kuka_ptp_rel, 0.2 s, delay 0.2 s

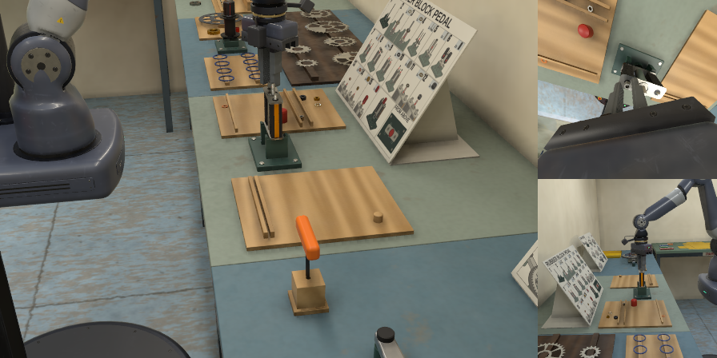R joints -6 29 92 0 59 -31, 481 47 1005, 0 0 -100, 60 -80 0, 17. Torso joints 540. Base. Camera 295 -1205 1456, 13 87 -47, 99 -15 -2

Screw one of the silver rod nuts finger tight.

PTP_REL {A1 0.02, A2 0.16, A3 -0.14, A4 -0.03, A5 0.03, A6 -22.91}
